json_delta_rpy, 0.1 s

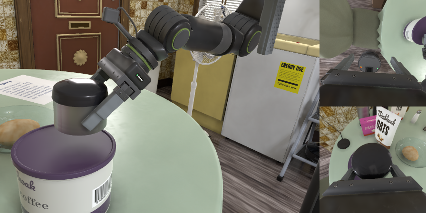R 683 -347 180, 68 -25 -69, -33 -94 0, 88. L 621 -19 344, 0 0 -100, 0 -100 0, 110. Camera 928 44 386, -69 -61 -39, -69 72 10

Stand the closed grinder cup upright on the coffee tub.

{"right": {"position": {"x": 1.2, "y": 2.7, "z": -0.2}, "grip": 0.68}}
